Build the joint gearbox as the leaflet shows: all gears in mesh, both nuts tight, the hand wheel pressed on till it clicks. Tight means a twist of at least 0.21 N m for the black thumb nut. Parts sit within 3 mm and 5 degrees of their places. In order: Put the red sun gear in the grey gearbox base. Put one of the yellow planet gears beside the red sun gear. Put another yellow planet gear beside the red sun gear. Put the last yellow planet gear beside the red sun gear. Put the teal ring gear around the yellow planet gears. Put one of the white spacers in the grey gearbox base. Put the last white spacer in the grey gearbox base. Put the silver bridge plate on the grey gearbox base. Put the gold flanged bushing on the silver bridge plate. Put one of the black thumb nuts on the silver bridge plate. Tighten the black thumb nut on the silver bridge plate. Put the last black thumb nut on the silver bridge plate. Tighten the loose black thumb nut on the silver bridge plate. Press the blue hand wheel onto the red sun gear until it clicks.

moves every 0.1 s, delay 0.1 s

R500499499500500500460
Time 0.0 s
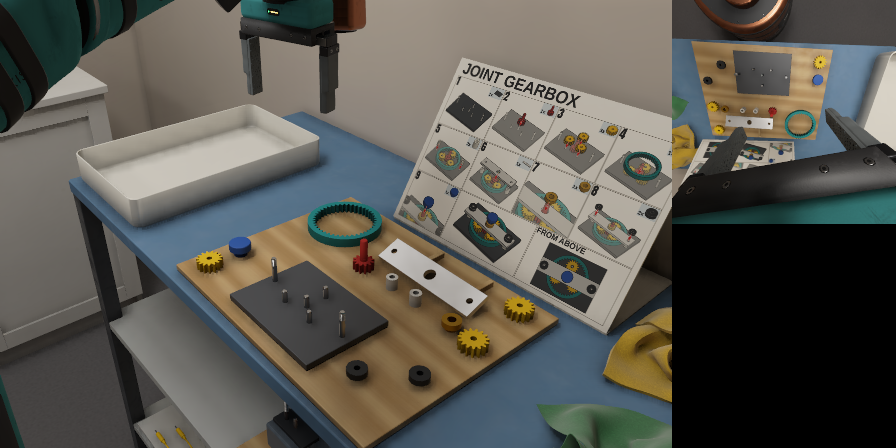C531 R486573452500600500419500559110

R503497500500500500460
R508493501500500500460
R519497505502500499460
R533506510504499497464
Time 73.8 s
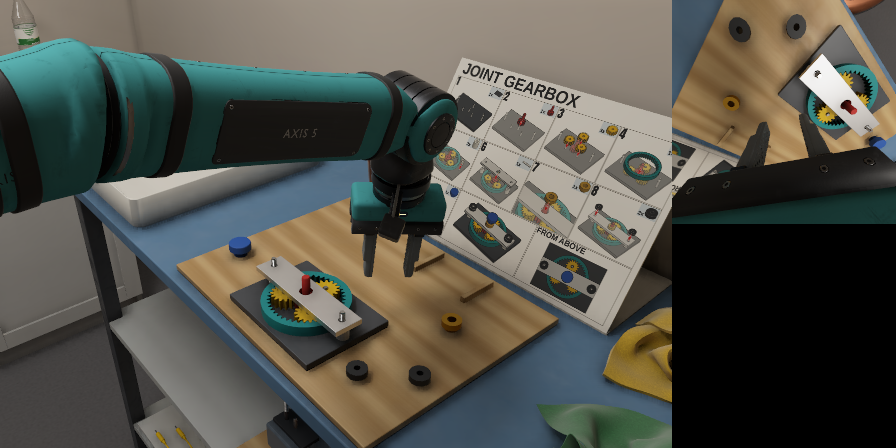C531 R520624426496599516400495501042

R541513493507531495500
R536517494506529495500
R530521494505524495500
R521521496503518496500
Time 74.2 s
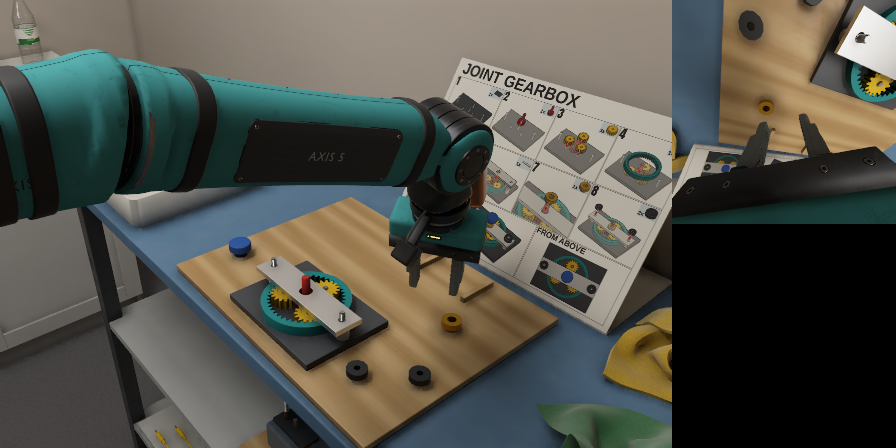C531 R535629424508597524408498538042

R512519498502510497500
R504513499501505498500
hold
hold
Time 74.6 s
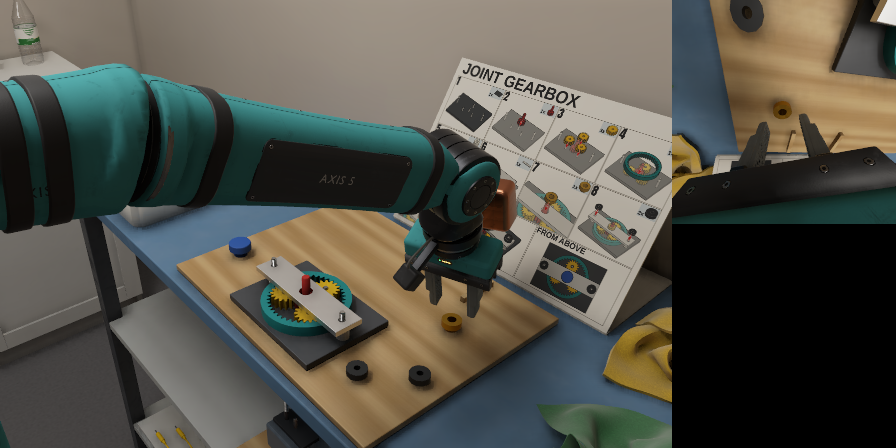C531 R541636423515596525415499553042

hold
R499502500
R499506500
R499509500
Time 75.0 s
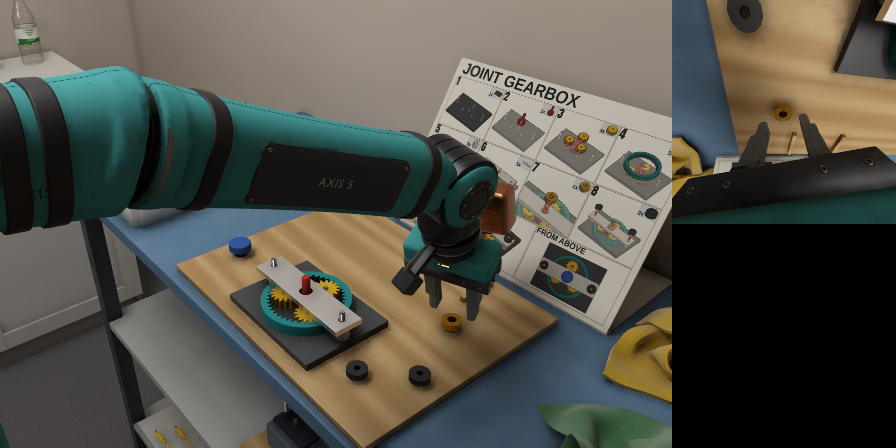C531 R541637423516595525415500553042

R499510500
R499509499
R499507499
R499504499
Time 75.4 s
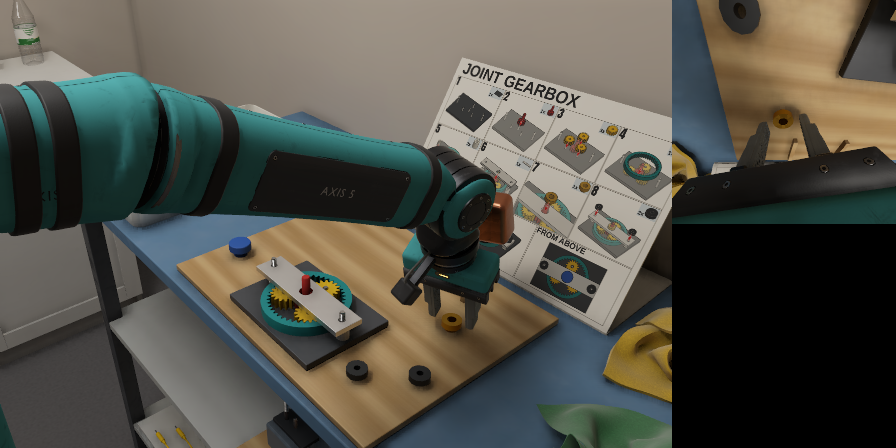C531 R541641423515595525415500553042

R500502500
hold
hold
R499499499500500499476
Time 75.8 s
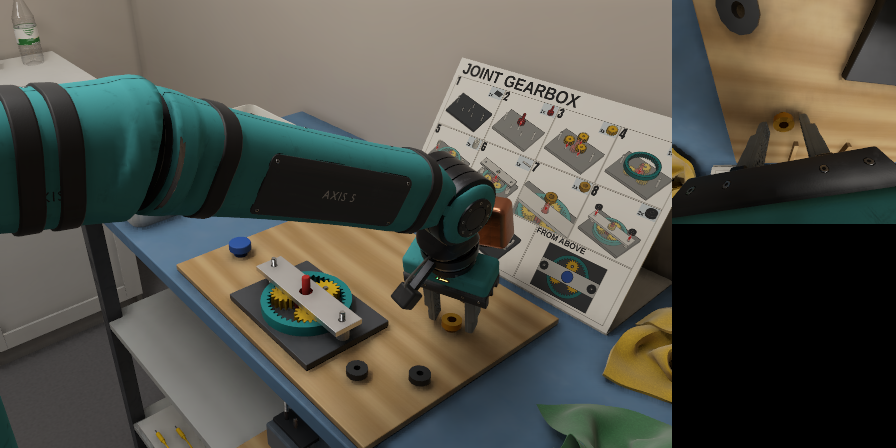C531 R541642423515595525415500553042

hold
hold
hold
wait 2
R499493500500500500490
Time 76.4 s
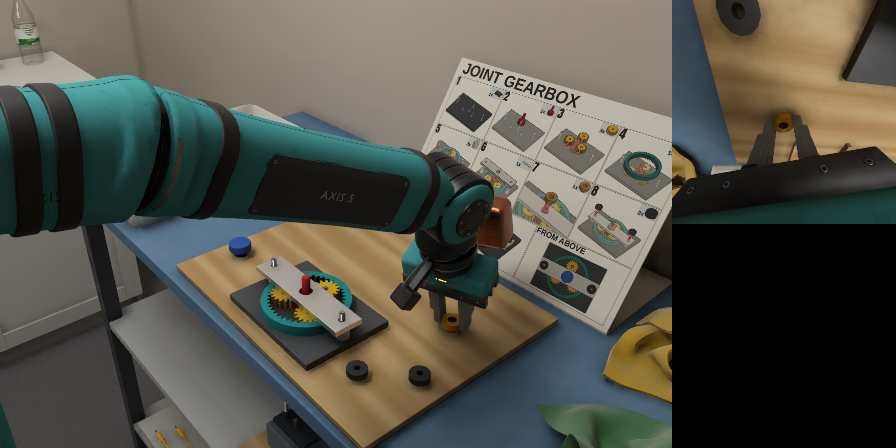C531 R541642423516595525415500553026

R498485500
R493472501
R485463502500499500500
R472460504
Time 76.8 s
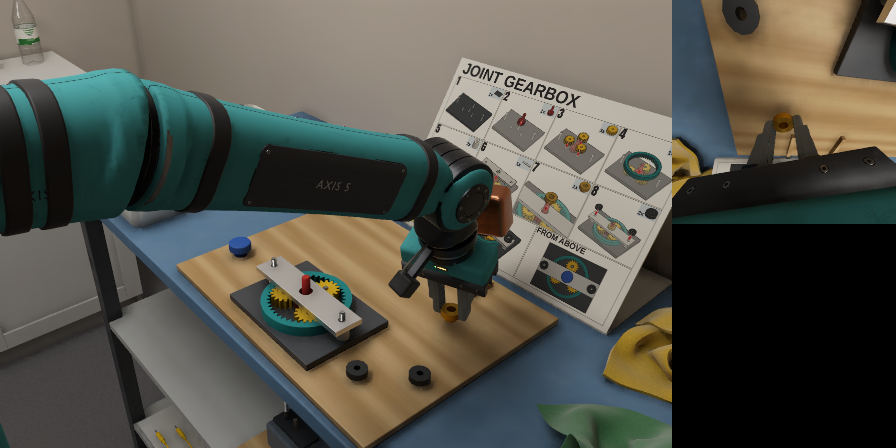C531 R539636423516595525415500553025

R460462506
R450469508
R445476509500499500500
R442483509
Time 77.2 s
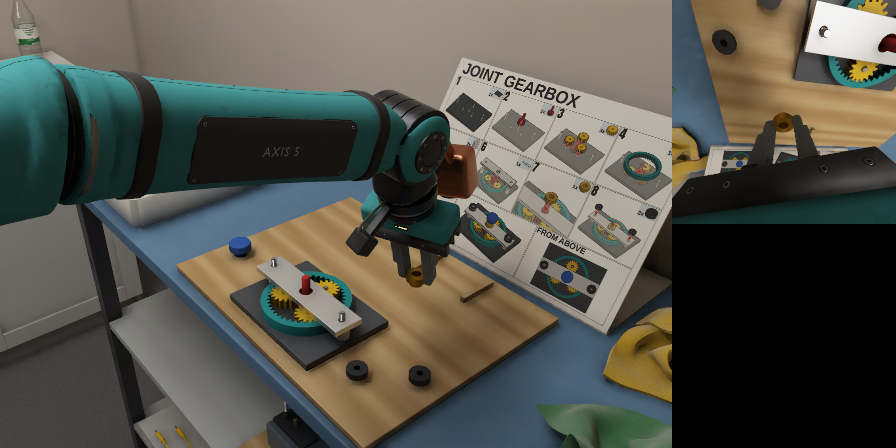C531 R525624426516595525415501552025

R441488509
R441494509501499501500
R444499509
R451504508
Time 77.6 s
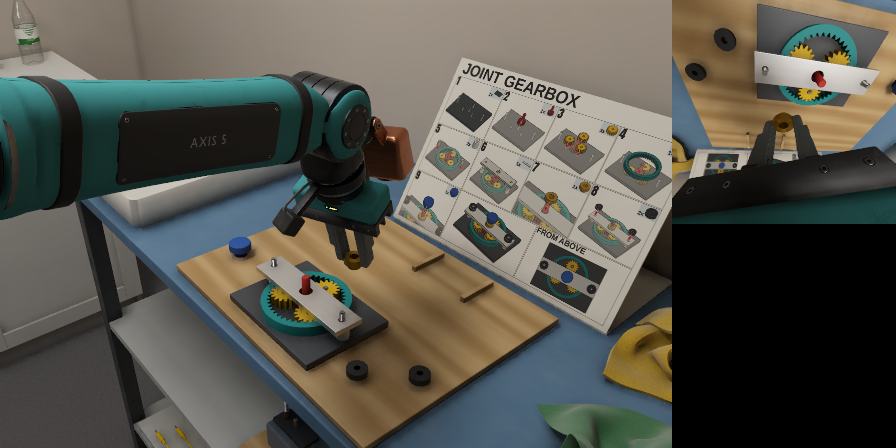C531 R505620430516595525414501551025

R461506506500499501500
R474509504
R485508502
R493507501
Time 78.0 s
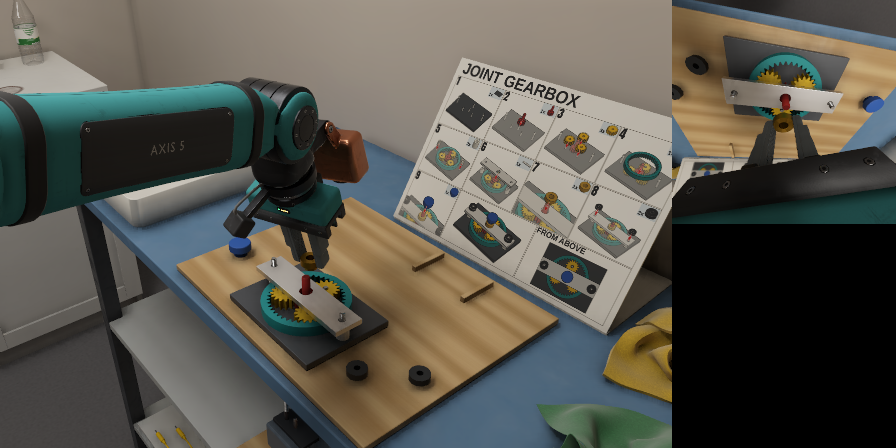C531 R492622432516595525414501551025

R497505500
hold
hold
hold
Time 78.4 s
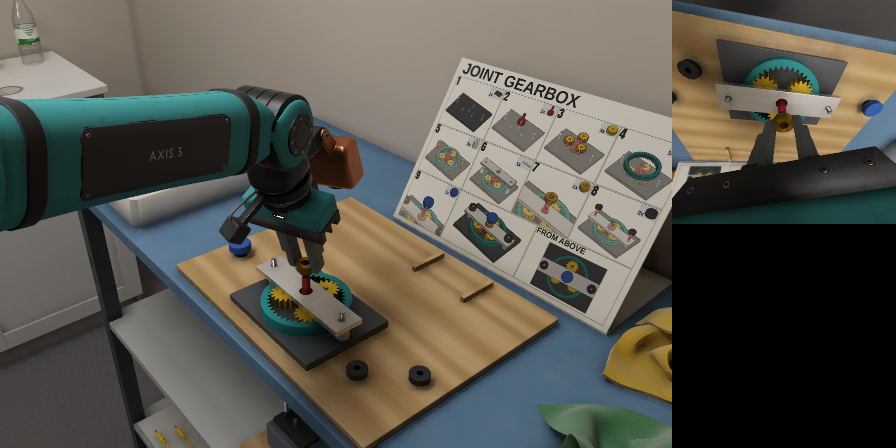C531 R491624432515595526414500550025

R499499499
R499500498
R499501498
R499502498
R499502499
R500503499
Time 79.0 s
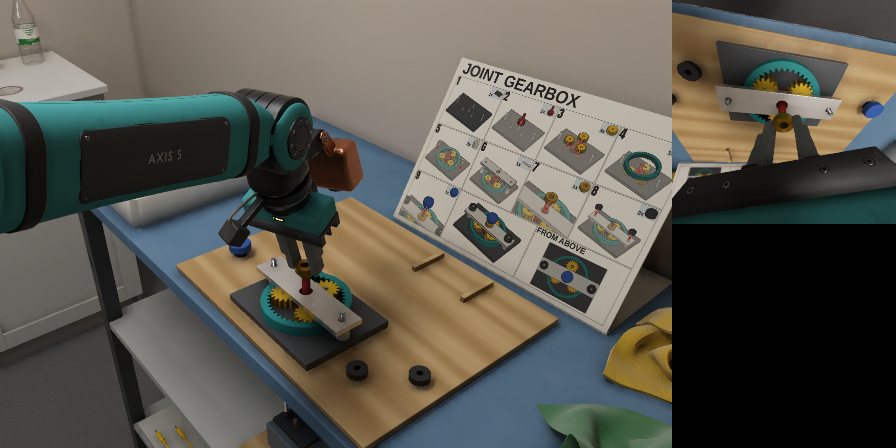C531 R491625432515595525414500550025

R500504499
R500505499
R499505500
R499505500
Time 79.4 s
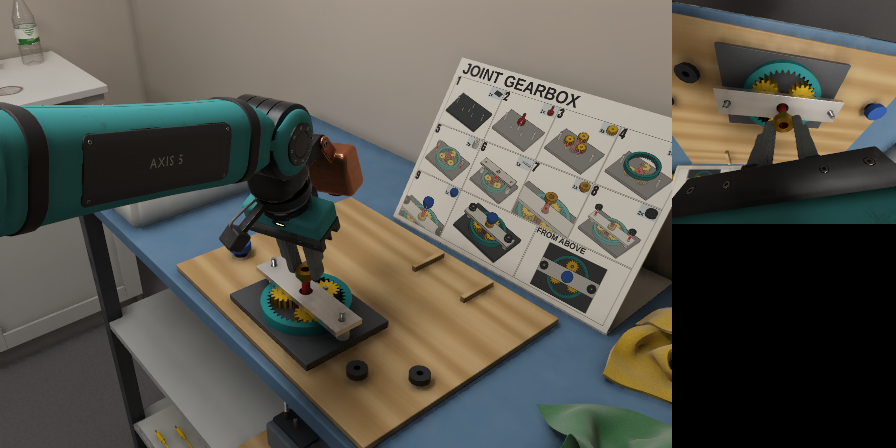C531 R491627432515595526414500550025

R499505499
R500506499
R500506499
R500505499
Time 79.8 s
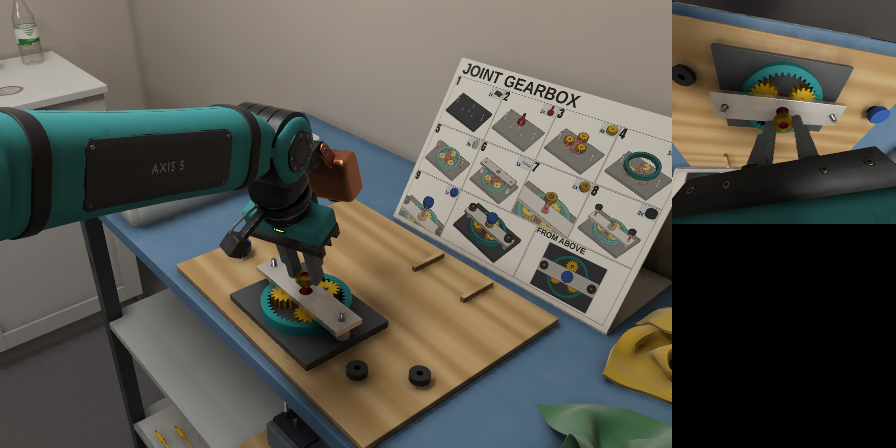C531 R491629432515595526414500550025

R499505499
R499505499
R499505500
R500505500
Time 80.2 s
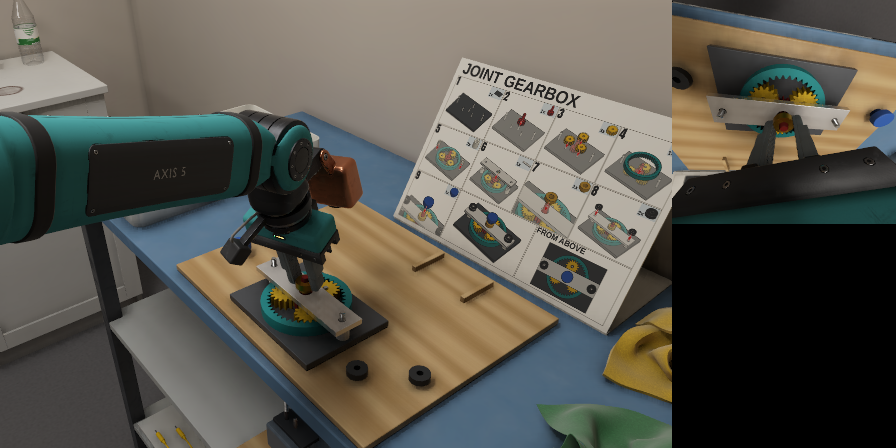C531 R491632432515595526414500550025

R500505499
R500504499
R499502499
hold
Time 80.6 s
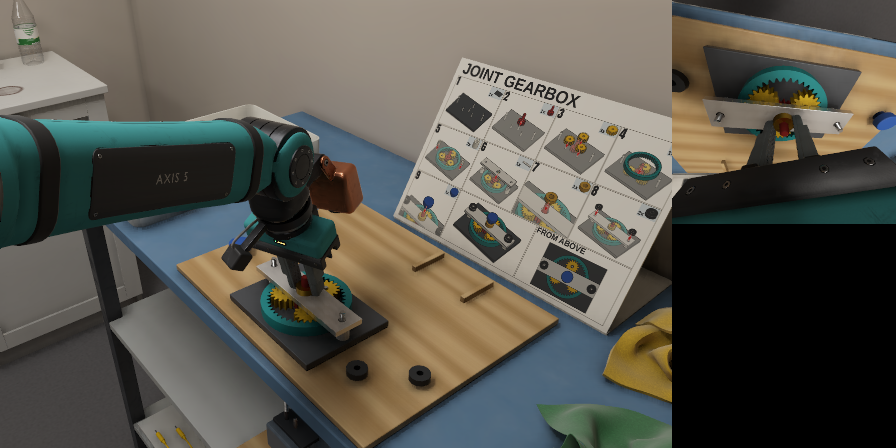C531 R491634432515595525414500550025

hold
hold
R500500499500500500515
R500500499500500500510
hold
